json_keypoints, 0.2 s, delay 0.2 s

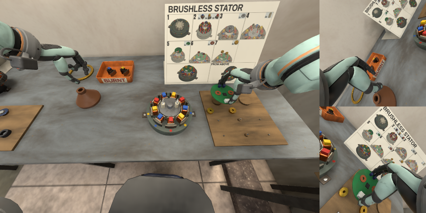R 468 -205 946, 0 1 -100, 100 7 0, 72, tips 13 -1 105, 20 83 105, 6 84 106. L 465 272 1002, 0 0 -100, -97 26 0, 16, tips 13 -19 104, 13 -59 105, 6 -36 62. Base. Head 3 41. Camera 214 5 1231, 54 4 -84, 6 -100 -2
{"right": {"points": [467.9, -206.0, 1066.3, 422.5, -208.1, 946.1, 514.1, -201.5, 946.5], "thumb": [12.5, -1.1, 104.5], "index": [20.0, 83.3, 105.2], "middle": [5.8, 83.6, 105.6]}, "left": {"points": [465.5, 272.1, 1121.9, 447.9, 277.0, 1001.9, 482.8, 267.5, 1001.8], "thumb": [13.1, -18.9, 104.3], "index": [12.9, -58.9, 105.2], "middle": [5.5, -36.2, 62.0]}, "base": [0.0, 0.0, 0.000], "head": [0.059, 0.721]}

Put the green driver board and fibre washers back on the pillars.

{"right": {"points": [456.0, -154.1, 1078.5, 417.7, -155.6, 958.4, 494.9, -149.8, 958.7], "thumb": [12.7, 13.6, 105.1], "index": [19.2, 76.1, 106.9], "middle": [5.5, 76.4, 106.0]}, "left": {"points": [465.6, 272.2, 1121.7, 448.0, 277.0, 1001.8, 482.9, 267.5, 1001.7], "thumb": [13.5, -19.1, 103.9], "index": [12.9, -58.7, 105.2], "middle": [5.5, -37.0, 61.6]}, "base": [-0.2, 0.1, 0.000], "head": [0.059, 0.722]}
